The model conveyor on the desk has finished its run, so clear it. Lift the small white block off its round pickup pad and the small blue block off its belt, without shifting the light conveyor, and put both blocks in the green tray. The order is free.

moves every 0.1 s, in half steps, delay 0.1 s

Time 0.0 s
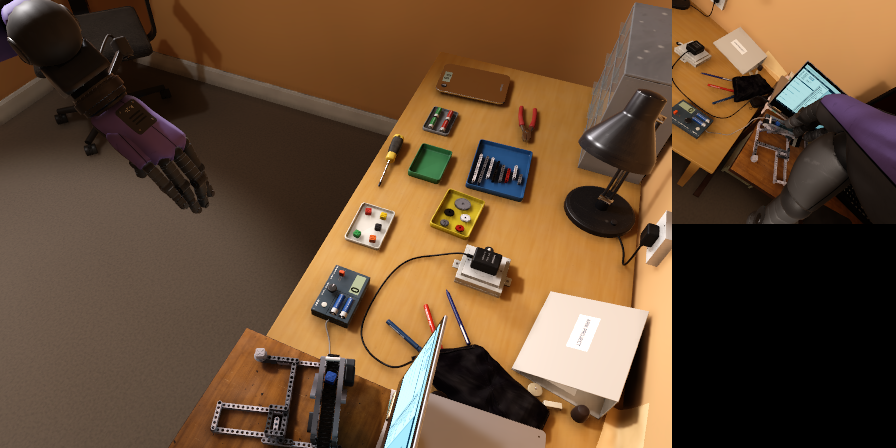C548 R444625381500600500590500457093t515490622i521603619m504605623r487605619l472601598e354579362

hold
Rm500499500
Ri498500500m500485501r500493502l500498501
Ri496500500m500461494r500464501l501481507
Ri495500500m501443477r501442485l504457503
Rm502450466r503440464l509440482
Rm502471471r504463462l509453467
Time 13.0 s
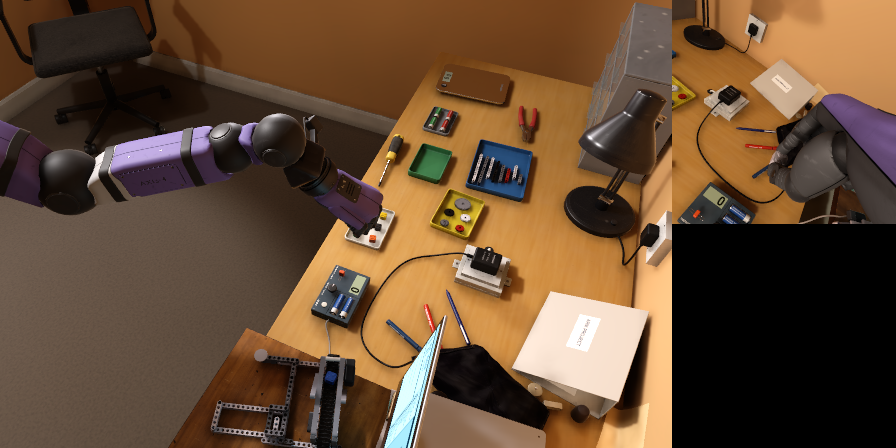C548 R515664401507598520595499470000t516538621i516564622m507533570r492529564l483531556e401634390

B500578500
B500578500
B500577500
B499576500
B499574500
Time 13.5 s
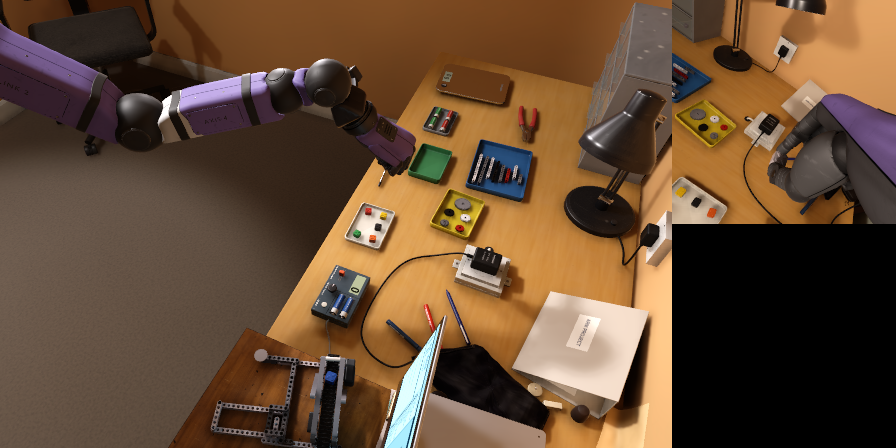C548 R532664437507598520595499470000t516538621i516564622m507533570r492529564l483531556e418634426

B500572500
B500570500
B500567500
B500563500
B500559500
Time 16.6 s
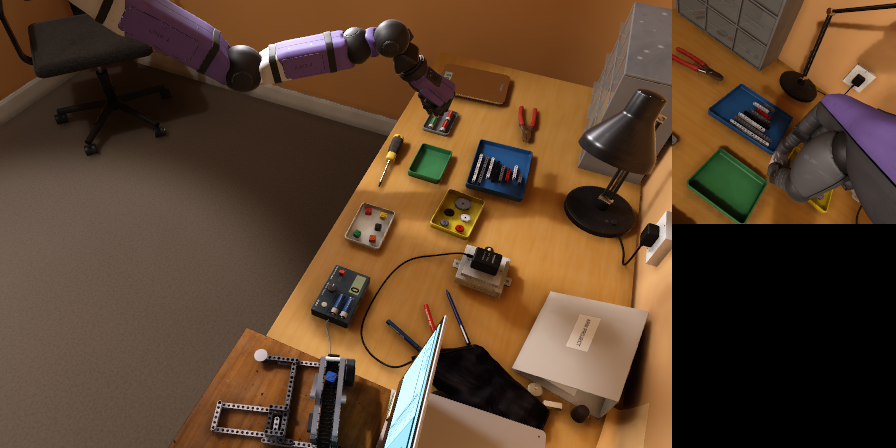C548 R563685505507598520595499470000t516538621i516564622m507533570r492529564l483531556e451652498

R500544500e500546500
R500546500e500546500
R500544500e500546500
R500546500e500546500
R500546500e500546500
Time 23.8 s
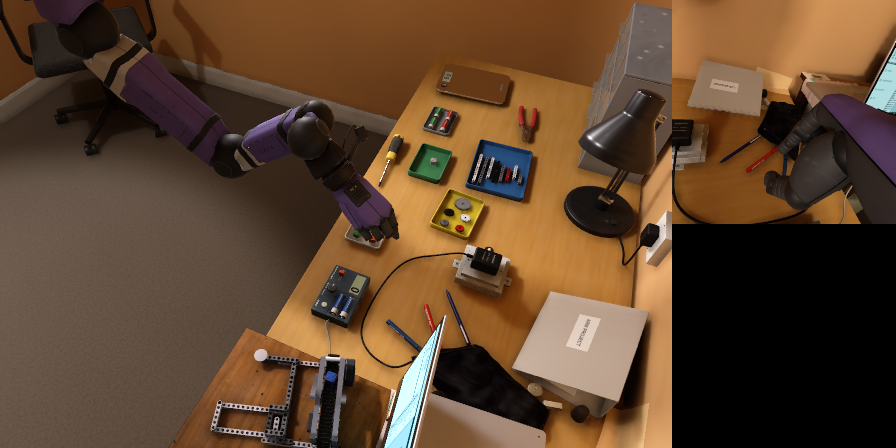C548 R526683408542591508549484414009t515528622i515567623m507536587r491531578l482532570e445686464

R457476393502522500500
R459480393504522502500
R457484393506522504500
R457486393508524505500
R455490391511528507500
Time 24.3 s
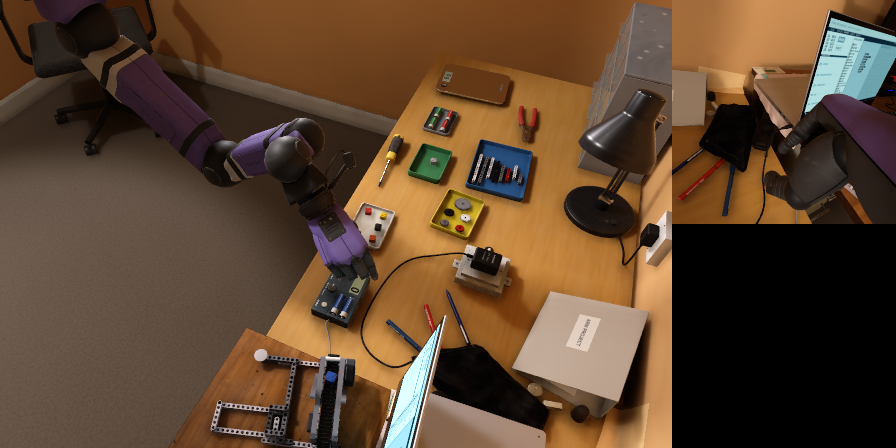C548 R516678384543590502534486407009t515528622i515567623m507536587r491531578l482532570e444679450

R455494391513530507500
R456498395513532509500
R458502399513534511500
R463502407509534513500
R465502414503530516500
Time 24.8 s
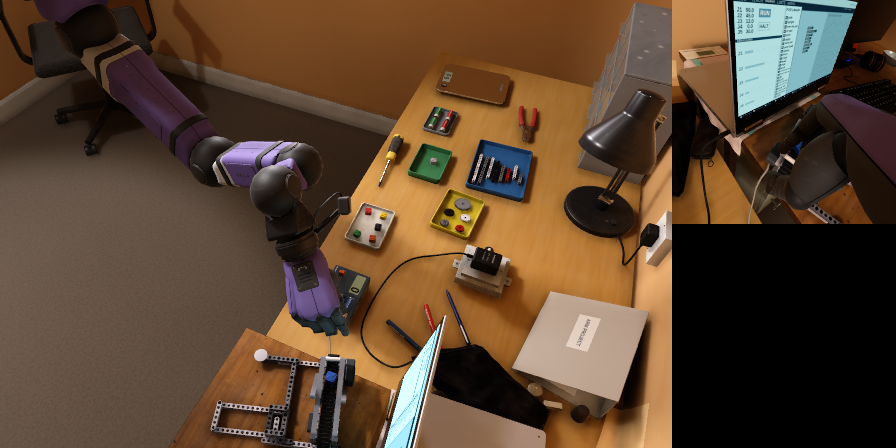C548 R503677354536593502506500400009t515528622i515567623m507536587r491531578l482532570e444663435

R473502432499524514500
R480502449497516512500
R490502473496510506500
R497500490
hold
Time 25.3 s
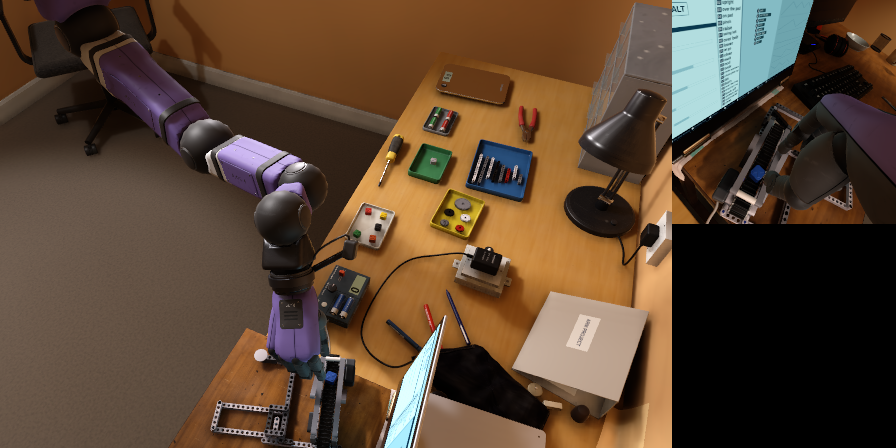C548 R496677338526597498487501401009t515528622i515567623m507536587r491531578l482532570e445648428

hold
R506510504500506502500
R510520505500512502500
R515524509498516500500
R510524505498516500500
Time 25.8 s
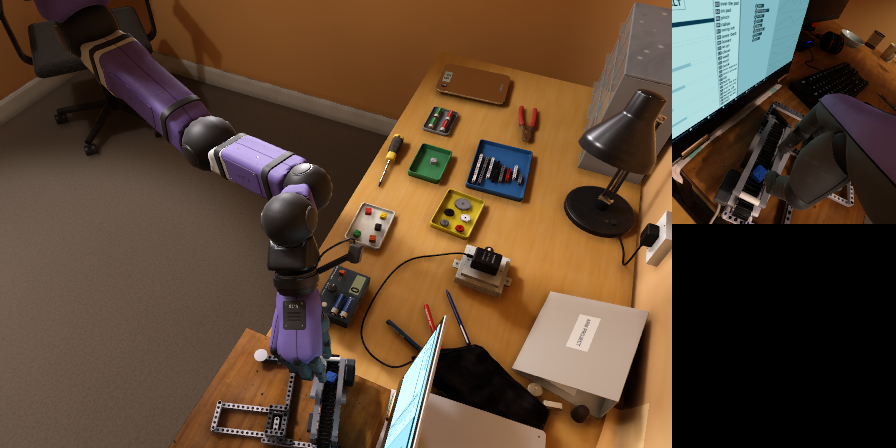C548 R497679338525597496483501401009t515528622i515567623m507536587r491531578l482532570e446647429

R508528503498512500500
R508530499
R502530498
R500524496
R500518496
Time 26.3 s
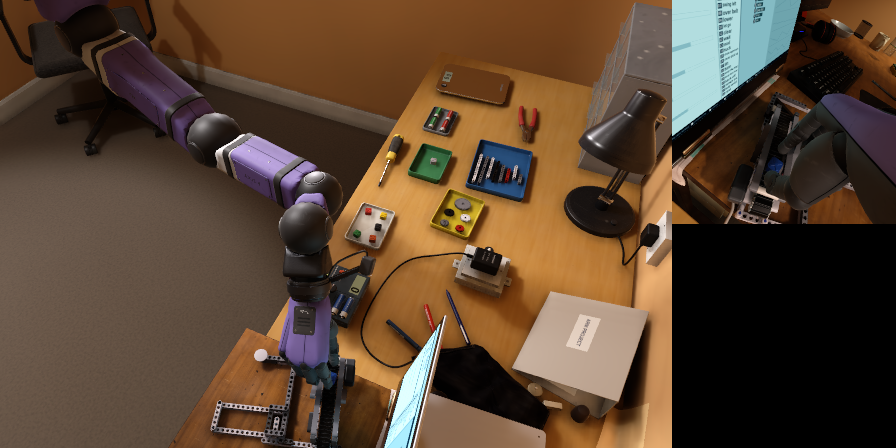C548 R499686338525597493475499403009t515528622i515567623m507536587r491531578l482532570e447647431

R500516498
R500510498
hold
hold
hold
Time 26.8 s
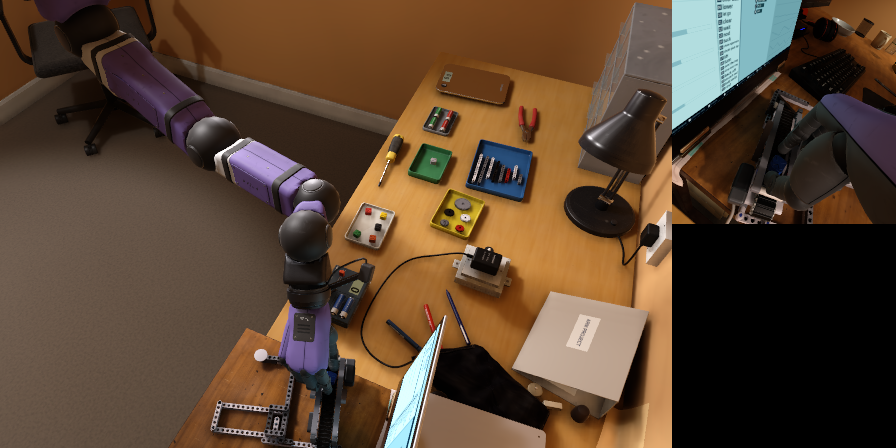C548 R499689338525597493475499403009t515528622i515567623m507536587r491531578l482532570e447649431

Rt500506500i501494499
R500502502
Ri500497500
Rt500506499i500501500
hold
Rt500505500i501497500
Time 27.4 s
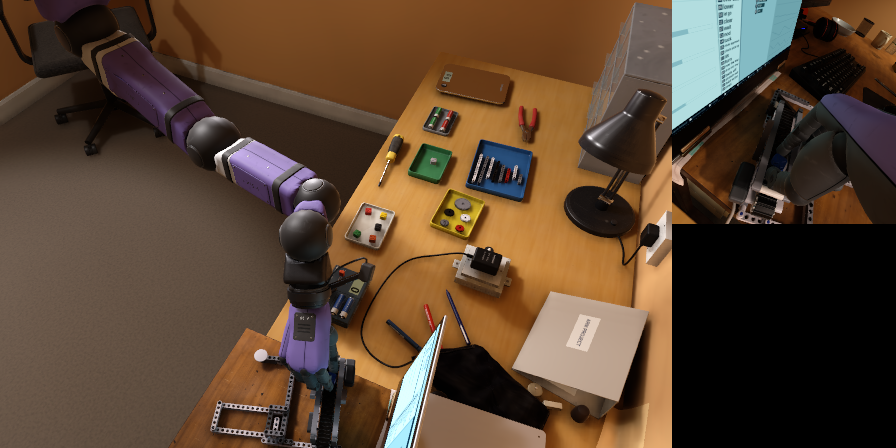C548 R499689338525597493475499403002t515534622i516564622m507536587r491531578l482532570e447649431

Rt499499500i500499500
Rt500503498i500496499m500500499
Rt501508496i501492498m500499496r500499496l501500498
Rt501512495i502488497m500498496l502499496
Rt501511496m500498496r500499496
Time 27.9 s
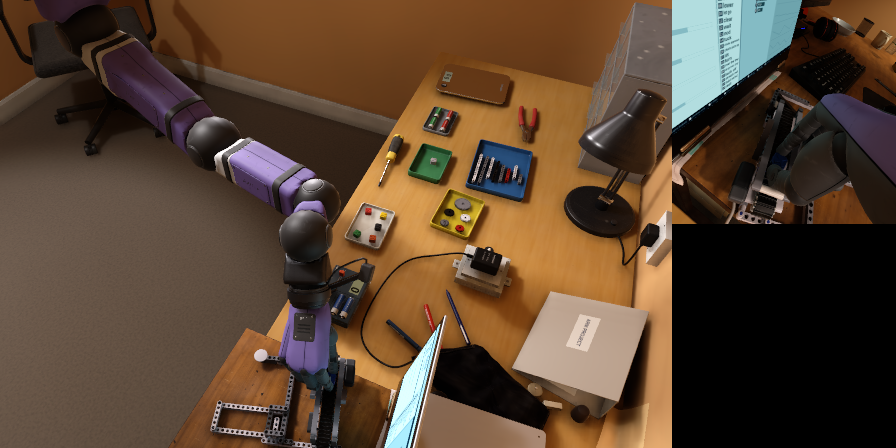C548 R499689338525597493475499403000t516535621i516562622m507536585r492531577l482532568e447649431

Rt500507498i500493499m500498496r500499496l502499496
Rt500503499i500497499m500498496r500499496l501499496
Rm500499496r500499496
Rm500499497r500499496l500501499
R500492500m500500497
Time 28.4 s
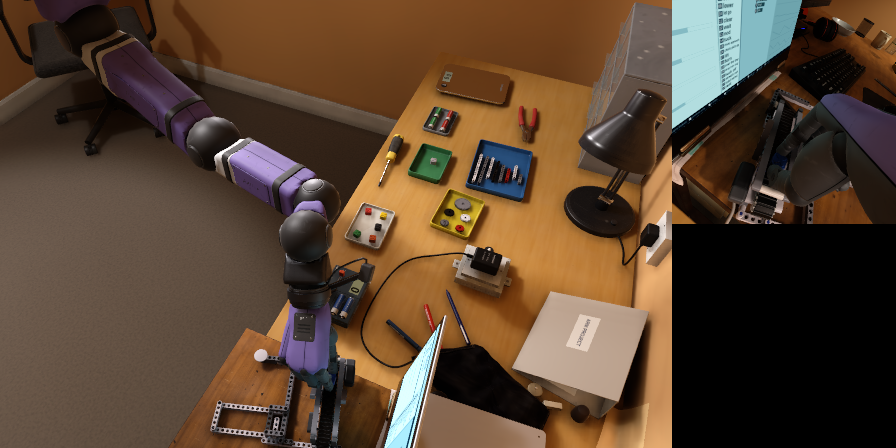C548 R499689338525597493475499403000t515535621i516562622m507533578r492529571l484530562e447649431

R498474500498498496500
R500458506495494492500
R503452518493490491500
R513456539495484488500
R523468562497478486500t501505499i501495499r500500498
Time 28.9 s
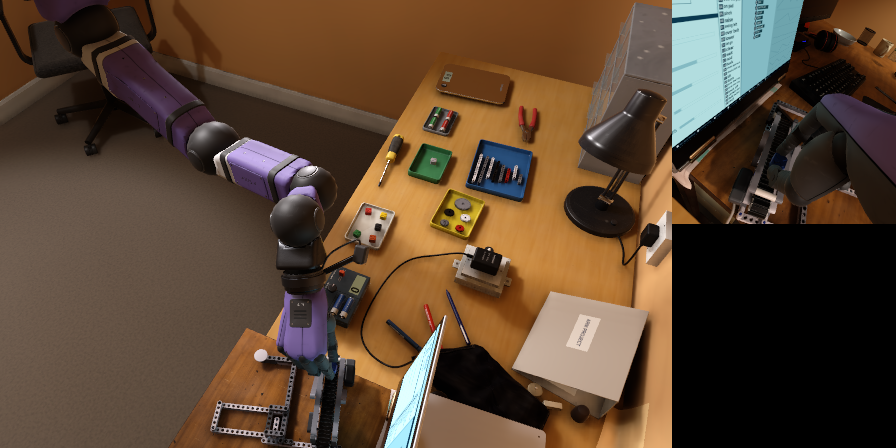C548 R500681340530595491480497402000t515535621i516562622m507533576r492529570l483531562e446652432

R531482584497472486500t501506499i501494499m500500499r500500497l501500500
R538492599495466486500t501507498i501493499m500500498l501500498
R540498605493464489500t501509497i501492498m500500496r500499496l501500497
R541504609493464491500t501510497i501491498r500499496
R539510609493468491500t502511496i502490497m500500497r500500496l500500498
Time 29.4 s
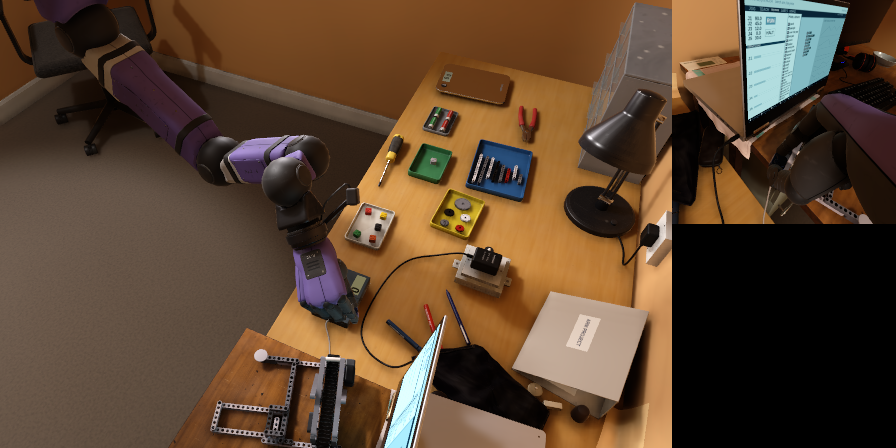C548 R509677363543590496506493400000t515535621i516562622m507533573r492528567l484531559e445669442

R539514609493472492500m500500497
R537518609496476494500t502511496i502488497
R539520609498476494500t501509497i501490498r500500497
R537524607498478496500t501508497i500491498
R534528606498480498500t501507498i500492498m500500501r499501498
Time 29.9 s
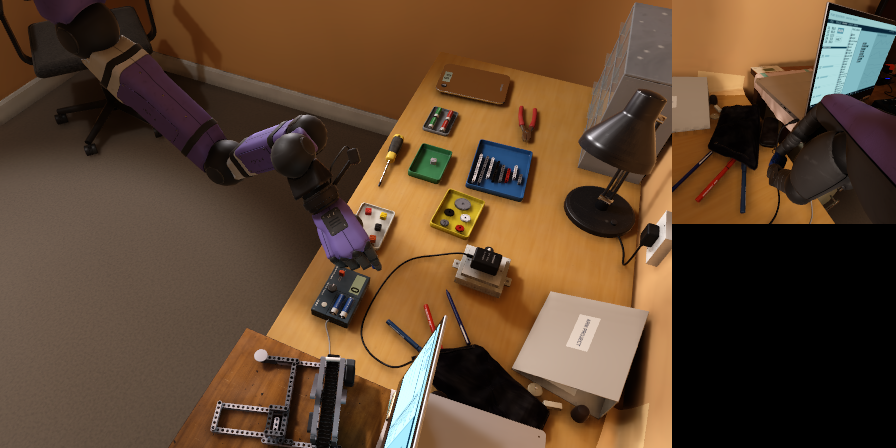C548 R519681392548588503529487405000t516536621i516562622m507533570r492528565l483531557e444683456

R538528605500480500500t501506498i500494499l501500501
R538530605500480502500t501505499i501496499m500500503r499501501l501500503
R538530605500480504500m500500504r500500502l501500504
R538530605500480506500r500500502
R538530605503480508500m500500503l501500503
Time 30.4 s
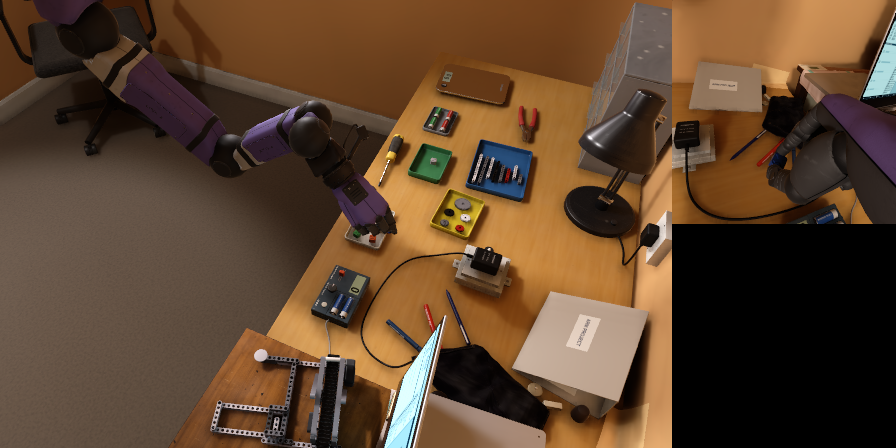C548 R529689419546588510545487412000t516535622i516562622m507533574r492529567l483531559e443691470

R538530605503480508500
R541530607501480508500
R538530605501482510500
R538530605501484510500i500495499
R538528605501486510500t501506498i500494499r500500499
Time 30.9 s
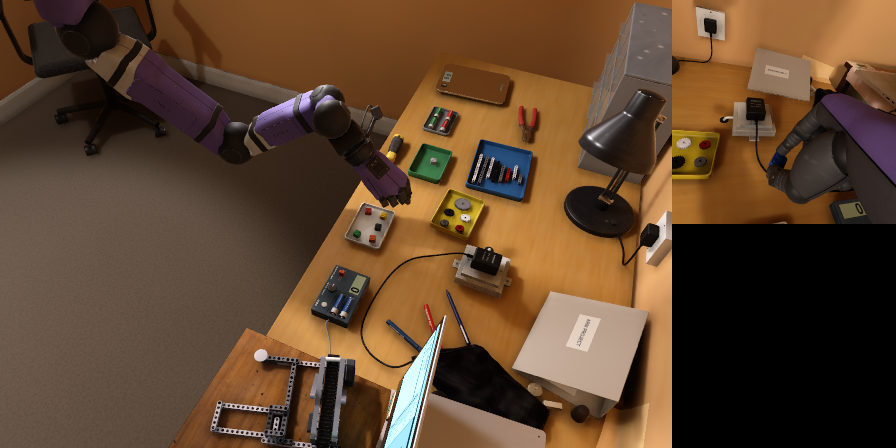C548 R539697446536591518560492420000t516535622i516563622m507533576r492529568l483531560e445691482

R539530607501486512500
R539528607499484512500t501505498
R538530605499484510500
R536530605499484508500
R537530607497482508500t501507498
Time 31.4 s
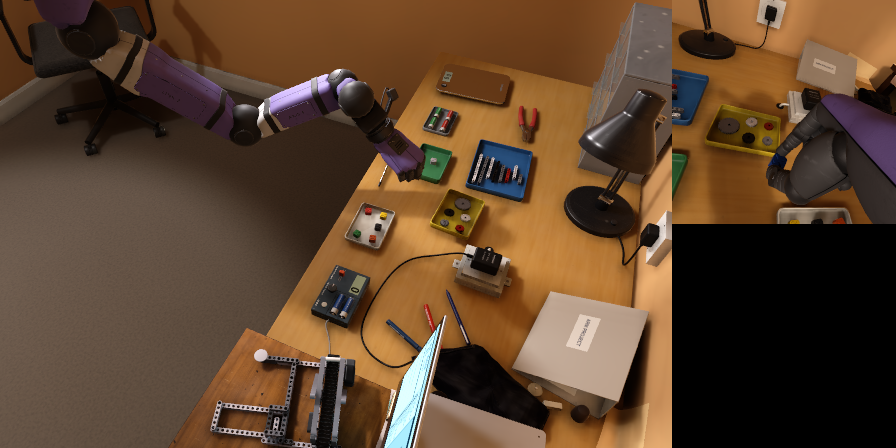C548 R548704471525594521570497428000t516535622i516562622m507533576r492529568l483531561e449687494

R539530607497480508500t501509497i501494498m500500499r499500498
R538530605496482506500t501510497i501492498m500500497r499500497l500500499
R536528599496482504500t501510497i501490498m500499496r500500496l500500498
R531524588498482502500t501511496i502489497m500499496
R526520572500486500500i502488497m500500497r500500496l501500498
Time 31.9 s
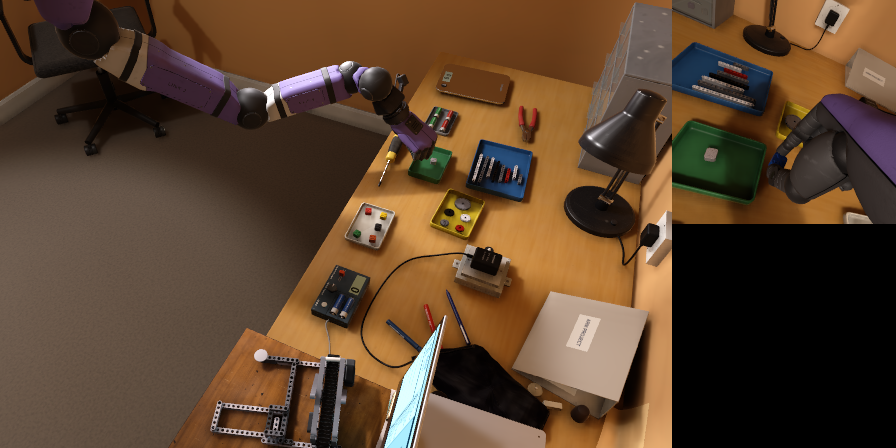C548 R559712500514597521581501442000t516536622i516562622m507532573r492529566l483531559e451683504

R516514547500490498500t501511496
R508506521
R502502504t501509497i501490498m500500499
Rt501506498i501494499
Rt500504498i500495499m500500502r499501501l501500503
